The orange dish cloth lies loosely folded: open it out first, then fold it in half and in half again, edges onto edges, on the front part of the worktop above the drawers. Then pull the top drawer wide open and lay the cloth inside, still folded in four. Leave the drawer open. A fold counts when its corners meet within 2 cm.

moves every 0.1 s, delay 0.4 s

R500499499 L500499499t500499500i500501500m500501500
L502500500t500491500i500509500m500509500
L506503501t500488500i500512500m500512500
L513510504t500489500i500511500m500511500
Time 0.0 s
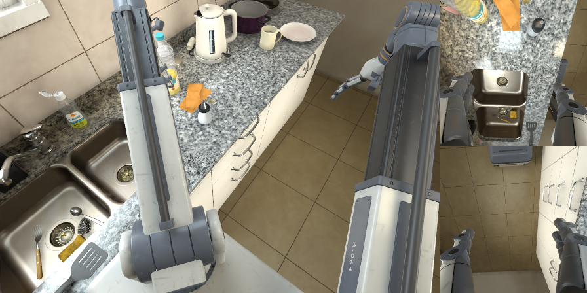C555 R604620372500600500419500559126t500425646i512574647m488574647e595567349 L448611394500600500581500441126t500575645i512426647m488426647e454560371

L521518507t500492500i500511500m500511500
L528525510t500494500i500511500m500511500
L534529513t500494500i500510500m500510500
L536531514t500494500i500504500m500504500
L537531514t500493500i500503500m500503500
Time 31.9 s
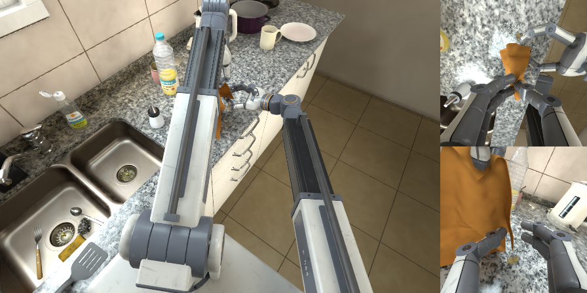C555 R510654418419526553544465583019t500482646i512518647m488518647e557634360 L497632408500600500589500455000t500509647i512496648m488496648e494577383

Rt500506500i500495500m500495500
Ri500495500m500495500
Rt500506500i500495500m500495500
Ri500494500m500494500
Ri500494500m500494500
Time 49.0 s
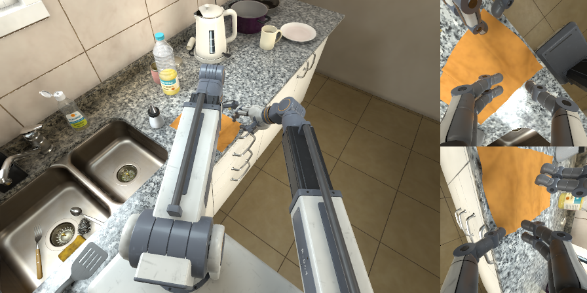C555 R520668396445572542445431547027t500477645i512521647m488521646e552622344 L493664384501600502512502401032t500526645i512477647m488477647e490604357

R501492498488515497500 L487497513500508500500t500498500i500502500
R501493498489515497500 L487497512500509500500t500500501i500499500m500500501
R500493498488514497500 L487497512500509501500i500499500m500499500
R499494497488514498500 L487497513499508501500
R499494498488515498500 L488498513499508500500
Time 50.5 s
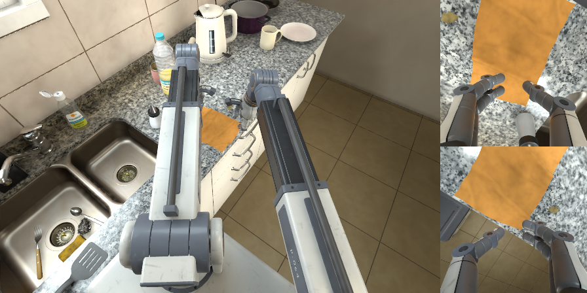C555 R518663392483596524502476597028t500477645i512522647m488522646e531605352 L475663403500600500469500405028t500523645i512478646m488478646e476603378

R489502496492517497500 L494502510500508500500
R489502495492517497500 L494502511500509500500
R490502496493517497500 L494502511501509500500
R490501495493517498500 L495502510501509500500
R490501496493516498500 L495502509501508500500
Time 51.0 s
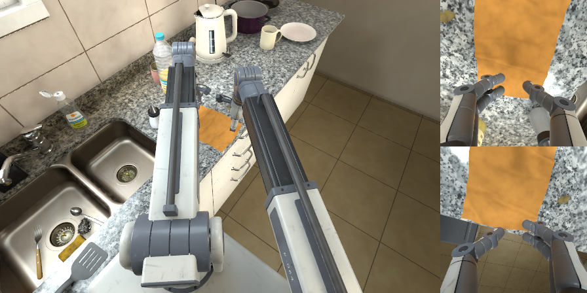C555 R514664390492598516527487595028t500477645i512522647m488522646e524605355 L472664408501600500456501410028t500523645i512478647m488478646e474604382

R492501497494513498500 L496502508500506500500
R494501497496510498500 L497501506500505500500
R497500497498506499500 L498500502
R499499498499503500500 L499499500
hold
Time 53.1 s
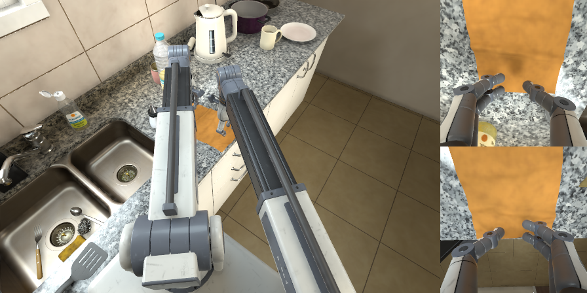C555 R508671388501600501554498584028t500477645i512522647m488522646e513610363 L467671414501600501446502416028t500523645i512478647m488478646e470610387

hold
Lt500500501
hold
R500500499
R500501499
Rt500504500i500495500m500495500 Lt500495500i500505500m500504500
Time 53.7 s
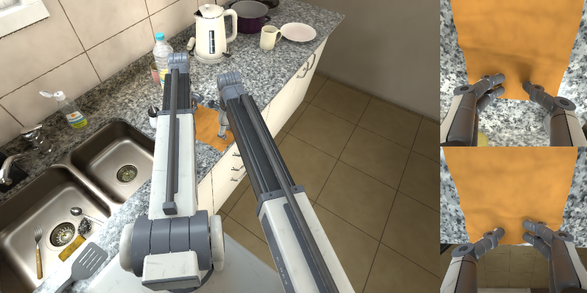C555 R508675388501600502550498586028t500477645i512522647m488522646e513614363 L466676413501600501449501414028t500523645i512478646m488478646e469614387

hold
R501500499t500504500i500495500 Lt500495500i500505500m500504500
Rt500504500i500495500m500495500 Lt500495500i500505500m500504500
R501501499i500495500 Lt500496500i500505500m500504500
Rt500503501i500495500m500495500 Lt500496500i500505500m500504500
Rt500503501i500495500m500495500 L501500499t500496500i500505500m500504500
Rt500504500i500495500 Lt500496500i500505500m500504500
Rt500504500i500495500m500495500 Lt500496500i500505500m500504500
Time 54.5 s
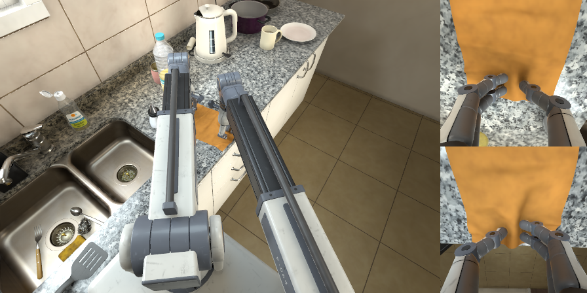C555 R508675388501600502550498586016t500483645i512516647m488516646e513614363 L466676413501600501449501414015t500516645i512485647m488483646e469614387

R501500500t500504500i500495500m500495500 L501501500t500496500i500505500m500504500
Rt500504500i500495500m500495500 Lt500496500i500505500m500504500
R500501499t500504500i500495500m500495500 L500500499i500505500m500504500
R500501499t500504500i500495500m500495500 Lt500496500i500505500m500504500
Ri500495500m500495500 Lt500496500i500506500m500505500
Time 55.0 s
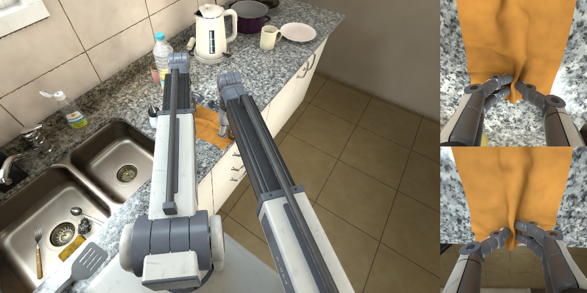C555 R508675388501600502550498586003t500488645i512508646m488509646e513614363 L466676413501600501449502414002t500510645i512492647m488489646e469614387

Rt500501500i500499500m500499500 Lt500497500i500501499m500505500
R500501499t500504498i500496498m500496498 Lt500500499i500501499m500506500
Rt500505498 Lt500497499i500504499m500502499
Lt500495498i500506498m500503498
L500500499
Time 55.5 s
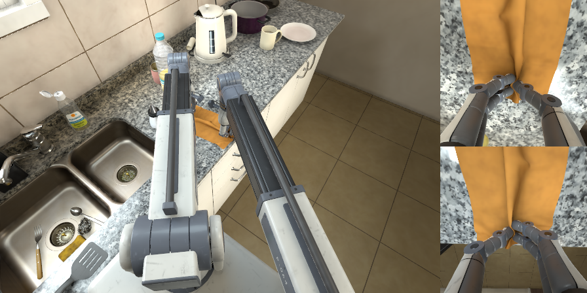C555 R508675388501600502550498586000t500491646i512504647m488504647e513614363 L466676413501600502449502414000t500507646i512495648m488494647e469613387

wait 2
R500493499 L500493499
R500485499 L500485499499500501500
R500476500499500501500 L501475499499499501500
R500471500 L501470499
R501472500 L501471499
R500478499 L500477499499500501500
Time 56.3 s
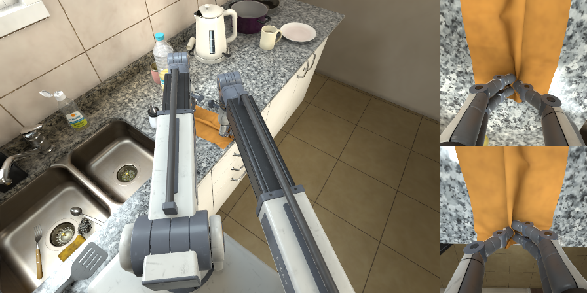C555 R508675388501600502550498586000t500491646i512504647m488504647e513613363 L466675413501600501449502414000t500507646i512495648m488494647e469613387

R500487499 L500486499
hold
hold
hold
hold
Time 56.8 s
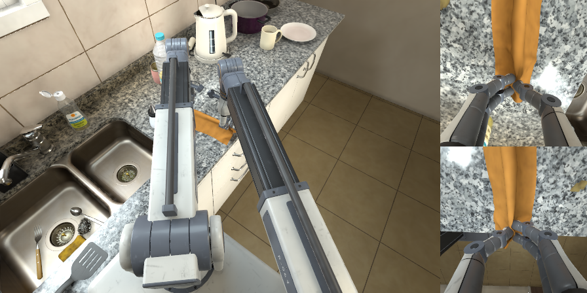C555 R508662388500600501550499586000t500491646i512504647m488504647e513603363 L466663413499600500450499413000t500507646i512495648m488494647e470602388

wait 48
R503490499500499501500 L502491497500499500500
R506482499500497501500 L503483494500497500500
R513476499500493500500 L508477488501493500500
R520477498500489500500 L514477482500489500500
R531482498500486500500 L522483475500485500500
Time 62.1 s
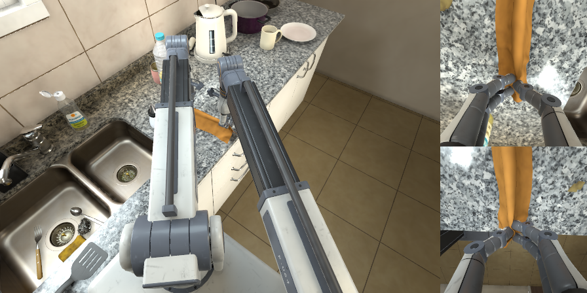C555 R508661389500600500550500587000t500491646i512504647m488504647e514602363 L466661413499600499450499413000t500507646i512495648m488494647e470602387

R538489498500483500500 L528489470500483500500
R542494499499481500500 L531494468500481500500
R541495499499481500500 L532495468500481500500
R537496499500481499500 L532496468499481500500
R533496499500481499500 L532496468498481499500
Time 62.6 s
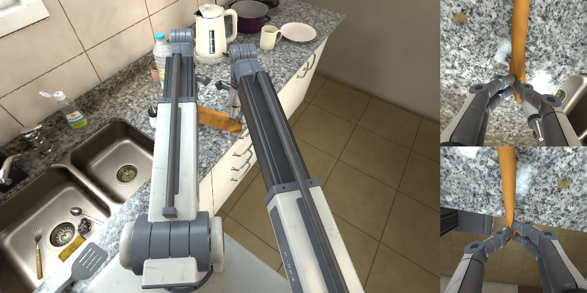C554 R516657398500600500532500595000t500491646i512504647m488504647e520599373 L471658413499600500469500405000t500507646i512495647m488494647e473600388

R530497500500481500500 L532497469497481499500
R530498501500481500500 L532498470496481499500
R529499500501481500500 L532499469496481500500
R529499500501481500500 L532499469497481500500
R527500501500481500500 L531500471497481499500
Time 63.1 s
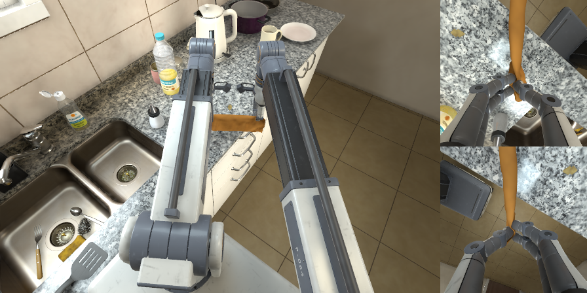C555 R537651389500600499499501600000t500491646i512504647m488504647e539593364 L491651388500600498501498400000t500507646i512495647m488494647e489594364

R523501503500481500500 L529502473496481498500
R518503505501482499500 L526504477495481497500
R513505506502482500500 L524505480494482497500
R509506506502482500500 L522506482493483496500
R508508506501483500500 L520508484493483496500
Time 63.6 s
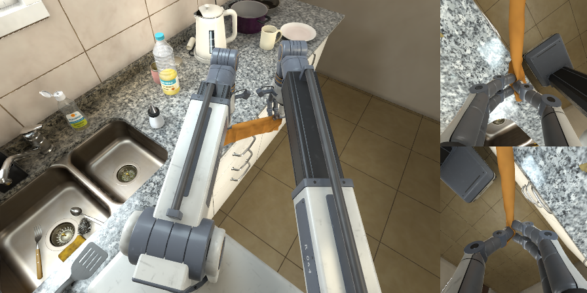C555 R551651390500600500467500594000t500491646i512504647m488504647e550594365 L506652374502600493534492406000t500507646i512495647m488494647e499595354

R506514505501487500500 L516514487494486496500
R504521504501491500500 L511520491495491497500
R499528503 L503527496495496497500
R494530504501499500500 L495530501496498497500
R485524508504500501500 L484524508495500496500
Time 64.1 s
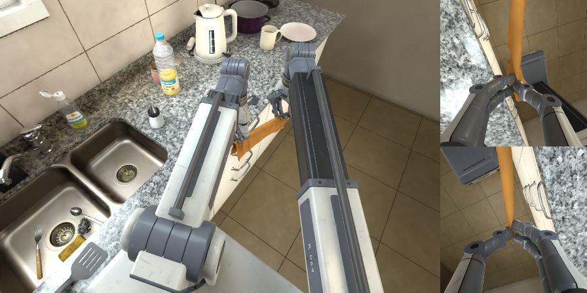C555 R556655393500600501442499582000t500491646i512504647m488504647e554596367 L517656366511598485557481420000t500507646i512495647m488494647e503598351

R476514512507500502500 L475514513495500495500
R470506514508500503500 L470506516495500495500
R469503515508500503500 L468504517495500496500
R468502515509500504500 L468503516496500497500
R468503515509499504500 L468503516
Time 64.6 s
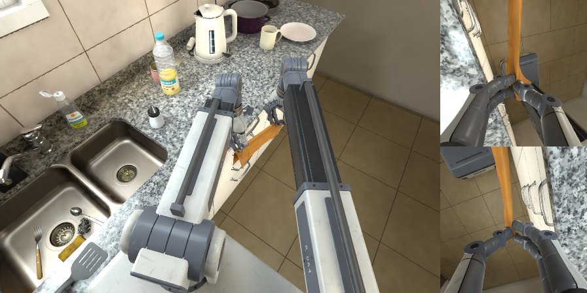C555 R551669397498600506438494578000t500491646i512504647m488504647e551608368 L513669368518595476560469426000t500507646i512495647m488494647e497610357

R467503514509499504500 L468503514499499499500
R467503514509499504500 L467503514
R467502514509499504500 L468503514500499501500
R469502513509499504500 L469503513501499501500
R471502512508499504500 L472503512501499501500
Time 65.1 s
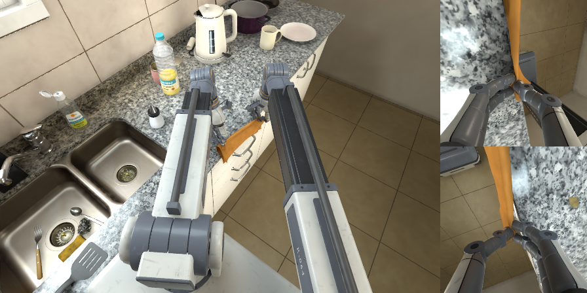C555 R535671406492598520438479576000t500491646i512504647m488504647e541611368 L497671376524593470558462428000t500507646i512495647m488495647e483613368

R474502511508499504500 L475502510502499502500
R478501510507499504500 L480501509502499502500
R483500507506499504500 L483500507502499502500
R490499504504499502500 L490499504
hold
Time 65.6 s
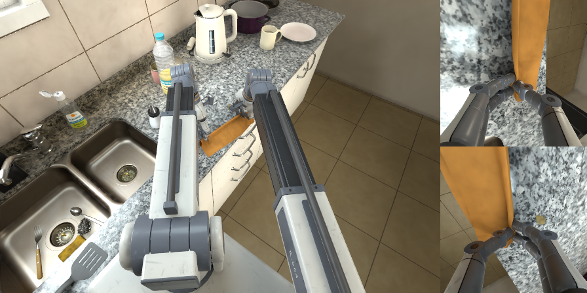C555 R519673413485593533439465571000t500491646i512504647m488504647e531615367 L482674383523593471560463429000t500507646i512495647m488495647e471615374

hold
hold
hold
hold
hold
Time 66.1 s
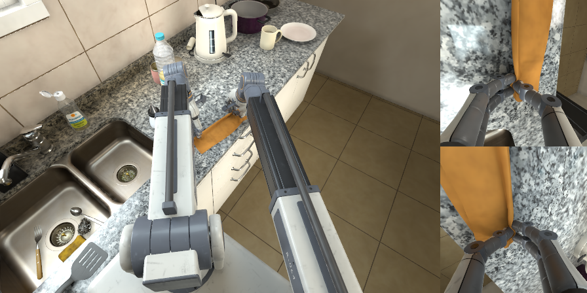C555 R514673415482591538439459568000t500491646i512504647m488504647e528617367 L478674385522594473561465429000t500507646i512495647m488495647e468615376

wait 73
Rt500502499i500499499m500499499 Lt500498498i500503498m500501499
Rt500496500i500506500m500506500 Lt500504499i500496499m500495499
Rt500492500i500511500m500512500 Lt500509500i500490500m500491500
Rt500491500i500512500m500512500 Lt500509500i500489500m500490500
L500499499
hold
Li500499500
hold
hold
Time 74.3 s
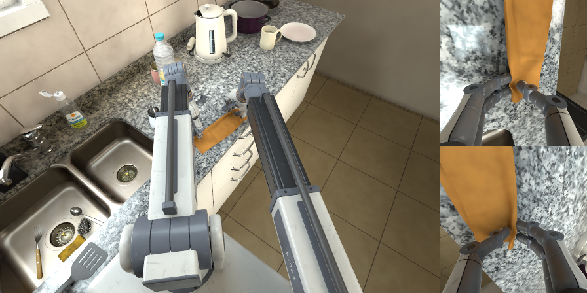C555 R514673415482591538439459568011t500485646i512513647m488513646e528617367 L478674385522594473561465429010t500515646i512488647m488487646e468615376

R502492496 L499495500
R504485493t500496500i500504500m500504500 L498490501
R507479490501500501500t500494500i500506500m500506500 L498485503
R512479487502501503500 L498483504t500505500i500495500m500496500
R524481484504501507500 L500484505502498501500t500506500i500494500m500494500
R536483481506502511500 L503487504503495503500
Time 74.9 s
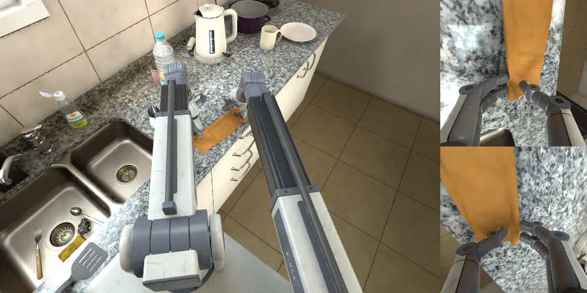C555 R515671414482591538439459568020t500481645i512518647m488518647e529615365 L477673385522594473561465429016t500517645i512484647m488484646e467614376

R545485479507502513500 L506490503504493505500
R548487477508503514500t500497500i500503500m500503500 L507492503505491506500
R549493477509502514500 L507493503505490507500
R550500478511500513500t500498500i500502500 L508493503505490507500
R550509480512499511500 L509493504505491507500
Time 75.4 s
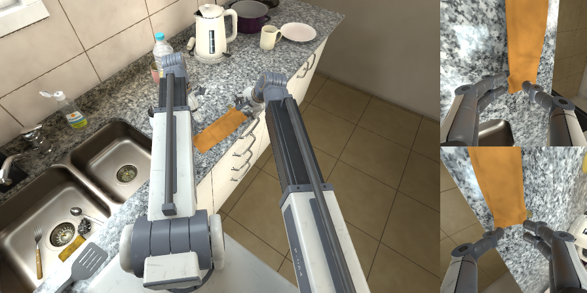C554 R524667417471584545447447566030t500476645i512523647m488523647e542616363 L474671398520595478567470432027t500523645i512478647m488478646e465613386

R549515480512499510500 L509493504506491506500
R548518480512498509500 L509493504506491506500
R547518481512498509500 L509493503505491507500
R543517483511498508500 L509494503505491507500
R537515485510499507500 L508494503505491506500
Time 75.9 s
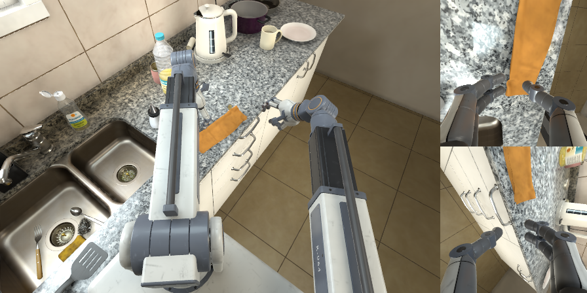C555 R552664397455567559461426554035t500473646i512525647m488526647e574621336 L481664391512599489580484442028t500523645i512478647m488478646e476604372

R527510489507499505500 L507495502505493505500
R516506492504499503500 L505496502503495503500
R507502496 L503497501502497502500
L500498500
hold
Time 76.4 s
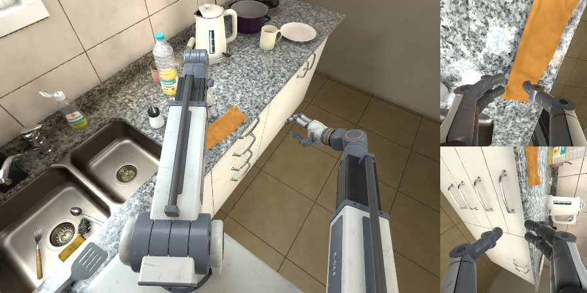C555 R572671390446549568470413539035t500473646i512525647m488526647e594636325 L485661393502600498589497454028t500523645i512478647m488478646e483602368

hold
hold
hold
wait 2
L499499499
R499499500
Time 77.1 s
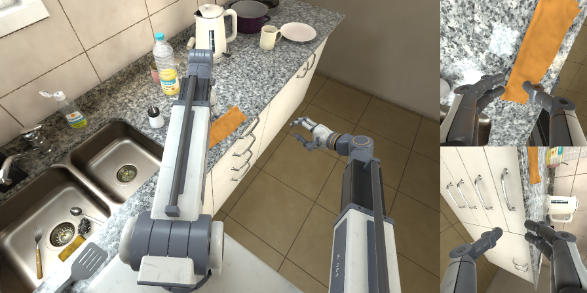C555 R573672389445548569471412538035t500473646i512525647m488526647e596637325 L486661393500600500590500456028t500523645i512478647m488478646e485601368

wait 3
L501499499500499500500
L501499499500498500500
L502499499500495500500
L503500500500492500500
L505501500500487500500
L506501500500484500500
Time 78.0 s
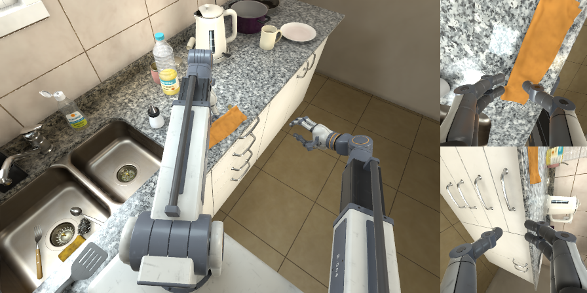C555 R573672389445548569471412538035t500473646i512525647m488526647e596637325 L486661393500600500590500457028t500523645i512478647m488478646e485602368

L507501500500482500500
L507501500500481500500
L507501500500480500500
L506501501500480501500
L507501501500480501500
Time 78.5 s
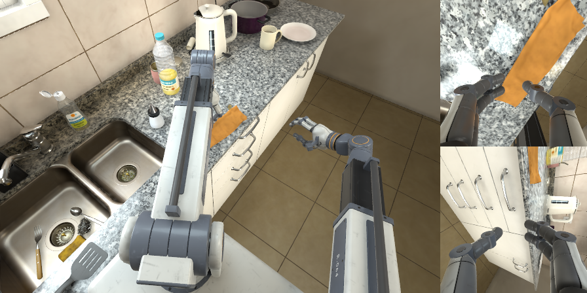C555 R573672389445548569471412538035t500473646i512525647m488526647e596637325 L488662394500600499598500478028t500523645i512478647m488478646e487602368

L507502501500481500500
L507501500500481500500
L507501500500481500500
L507501500500480500500
L507501501500480500500
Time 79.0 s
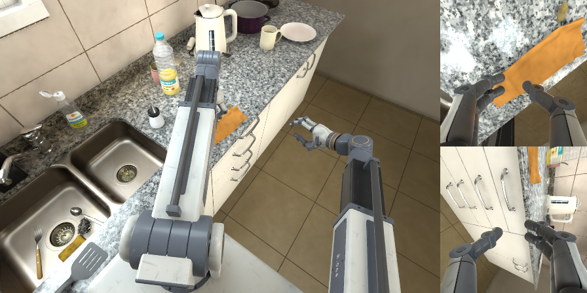C555 R573672389445548569471412538035t500473646i512525647m488526647e596637325 L492663395500600499599501513028t500523645i512478647m488478646e490603370

L507501501500481500500
L507501500500481501500
L507501500500481501500
L506501500501482500500
L505501500501485500500
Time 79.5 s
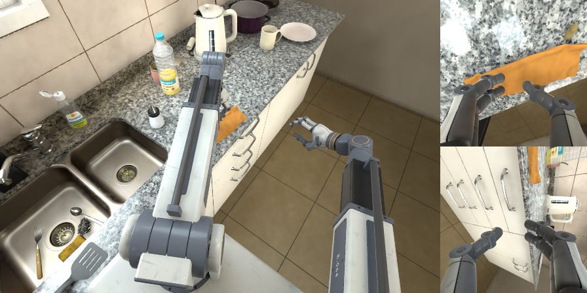C555 R573672389445548569471412538035t500473646i512525647m488526647e596637325 L495664395500600499589501545028t500523645i512478647m488478646e493604371

L504500500500489500500
L503500500500493500500
L501499499500496500500
hold
hold
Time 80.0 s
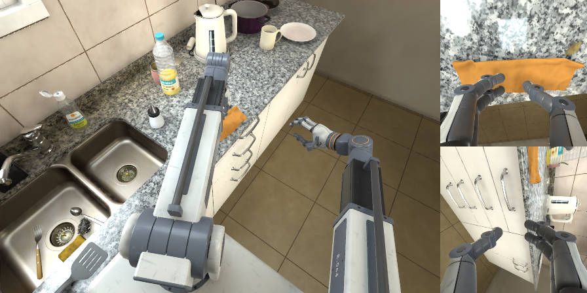C555 R573672389445548569471412538035t500473646i512525647m488526647e596637325 L498665396499600499573501568028t500523645i512478647m488478646e495605371

L500499499
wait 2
L500507499
L499515499
L499520499
L499519499
L500515498
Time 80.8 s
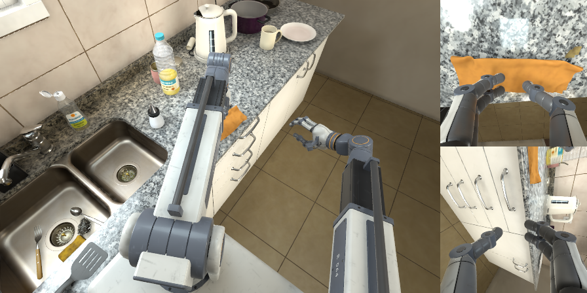C555 R573672389445548569471412538035t500473646i512525647m488526647e596637325 L499667396499600499571501571028t500523645i512478647m488478646e495606371

L500510499
L500505499
hold
hold
R500499499
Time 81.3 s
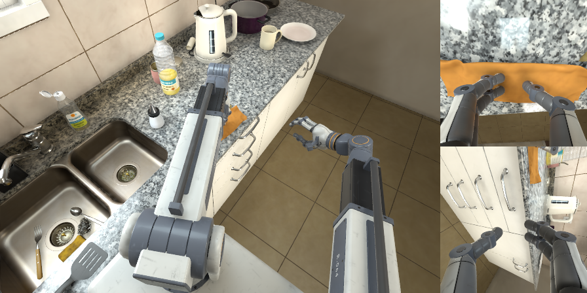C555 R573672389445548569471412538035t500473646i512525647m488526647e596637325 L498675396499600499571501571028t500523645i512478647m488478646e495612371

hold
Lt500497500i500504500m500504500
Lt500496500i500505500
Li500505500m500504500
L500500499t500496500i500505500m500504500
Lt500496500i500505500m500504500
Li500505500m500504500
Lt500497500i500505500m500504500
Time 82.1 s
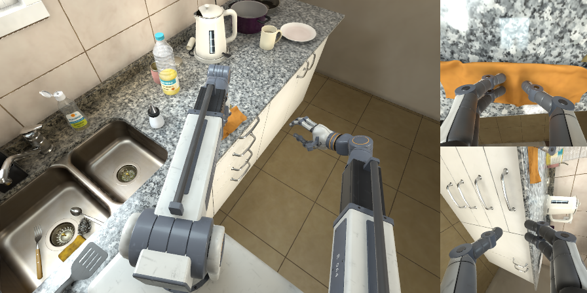C555 R573672389445548569471412538035t500473646i512525647m488526647e596637325 L498676396499600499571501571023t500521645i512481647m488481646e495613371

Lt500497500i500505500m500504500
Lt500497500i500505500m500504500
L500501499t500497500i500504500m500504500
Lt500497500i500504500m500504500
L500500499t500497501i500504501m500504501
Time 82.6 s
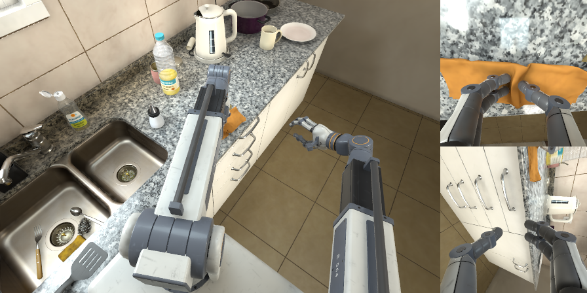C555 R573672389445548569471412538035t500473646i512525647m488526647e596637325 L498676396499600499571501571010t500515645i512489646m488487646e495614371

Lt500497501i500504501m500504501
Lt500497500i500505500m500505500
Lt500495500i500505500m500506500
Lt500499499i500502499m500504499
Lt500495498i500504498m500504498
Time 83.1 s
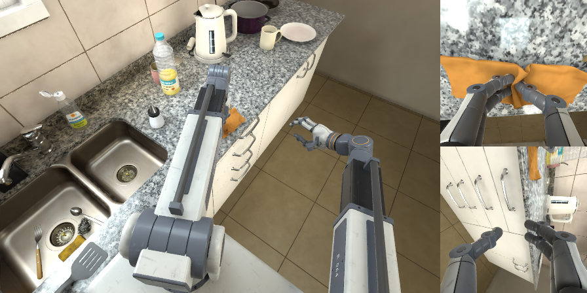C555 R573672389445548569471412538035t500473646i512525647m488526647e596637325 L498676396499600499571501571000t500511645i512495647m488493647e495613371

L500501500t500493497i500506497m500505497
L500500500
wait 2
L500494499
L500488499
L500479499
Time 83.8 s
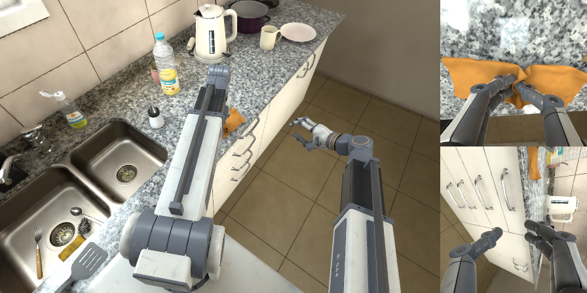C555 R573672389445548569471412538035t500473646i512525647m488526647e596637325 L498676396499600499571501571000t500510646i512497647m488496647e495613371

L499472499m500504499
L499468499
L499469499
L500474499
L500481499
L500490499
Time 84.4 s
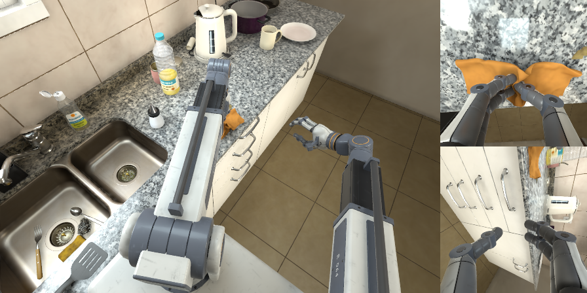C555 R573672389445548569471412538035t500473646i512525647m488526647e596637325 L498669396499600499571501571000t500510646i512497647m488496646e495608371

L500496499
hold
hold
L501492499500503500500
L502484499500506500500
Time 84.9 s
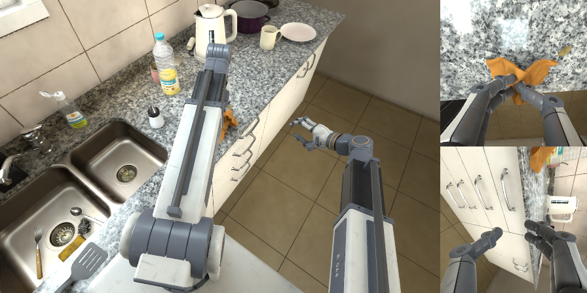C555 R573672389445548569471412538035t500473646i512525647m488526647e596637325 L498658396499600499571501571000t500510646i512497647m488497647e495599371

L503475499500509500500
L503470499501510499500
L503472499501510499500
L502478498500508500500
L502488499
L501495499500501500500
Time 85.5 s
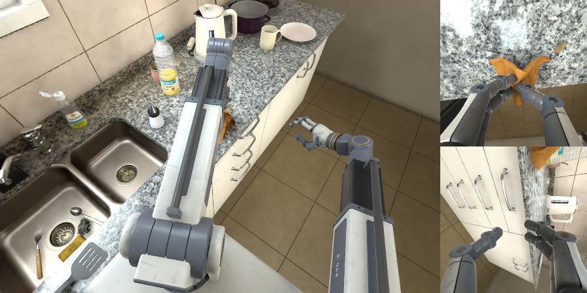C555 R573672389445548569471412538035t500473646i512525647m488526647e596637325 L499653396499600499576501565000t500510646i512497647m488497647e496595371

hold
hold
hold
hold
hold
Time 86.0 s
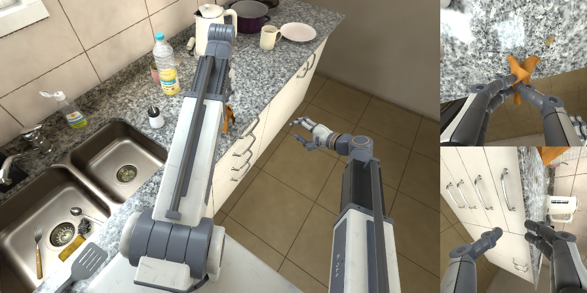C555 R573672389445548569471412538035t500473646i512525647m488526647e596637325 L500644396500600500582500557000t500510646i512497647m488497647e497588371

hold
hold
hold
hold
hold
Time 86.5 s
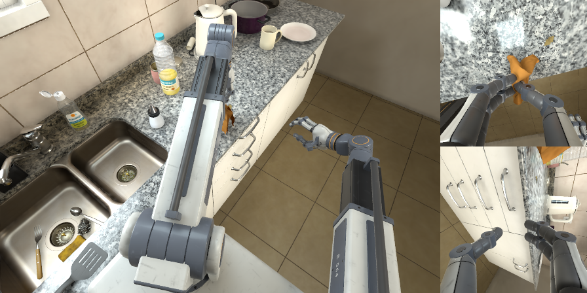C555 R573672389445548569471412538035t500473646i512525647m488526647e596637325 L500644396500600500582500557000t500510646i512497647m488497647e497588371

hold
L502498498500502500500
L505498498500505500500
L512497496500509499500
L517495495500513499500
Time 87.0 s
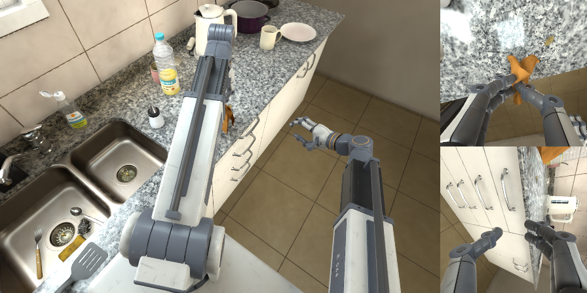C555 R573672389445548569471412538035t500473646i512525647m488526647e596637325 L500644396500600500582500557000t500510646i512497647m488497647e497588371

L523494494500517499500
L525494494500519499500
L526495493499519498500
L526495493499519498500
L526496493500520499500
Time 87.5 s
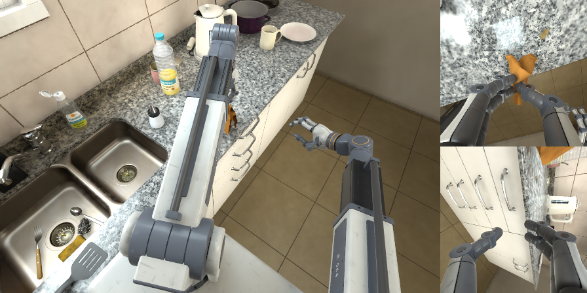C555 R573672389445548569471412538035t500473646i512525647m488526647e596637325 L505643394500600499589500545000t500510646i512497647m488497647e502587370

L526498493500520499500
L524500493500520498500
L522502494499519497500
L521503494499519496500
L521505494499519496500
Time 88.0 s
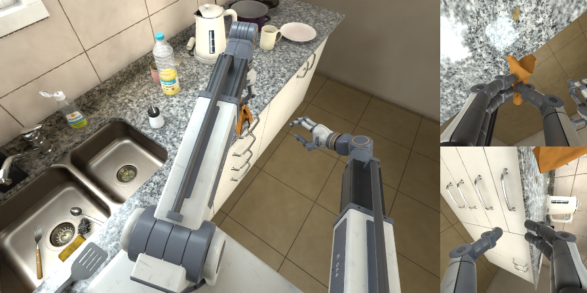C555 R573672389445548569471412538035t500473646i512525647m488526647e596637325 L517642392502600498599498516000t500510646i512497647m488497647e509586369

L519507494500520497500
L518509494500519497500
L516512495500519496500
L513517495499518496500
L509526496499516495500
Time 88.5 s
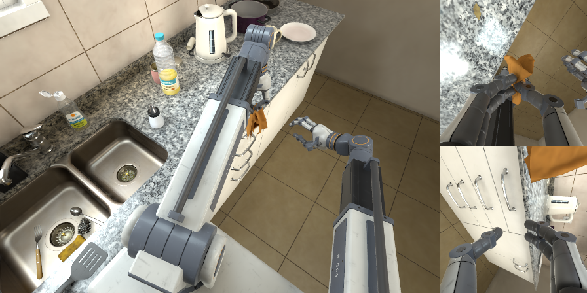C555 R573672389445548569471412538035t500473646i512525647m488526647e596637325 L530644389506600496597493479000t500510646i512497647m488497647e518588368

L505535498498514494500
L496537503497511492500
L488532509495509490500
L478522515492505487500
L472514520490502485500
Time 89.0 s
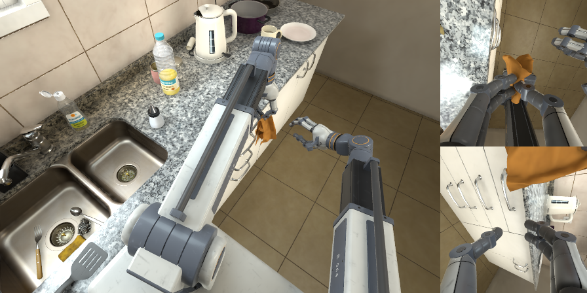C555 R573672389445548569471412538035t500473646i512525647m488526647e596637325 L537654387511599492586487450000t500510646i512497647m488497647e521598369

L469510522490500485500
L468509523491500488500
L467508524494500493500
L466506525i500505498
L465505525
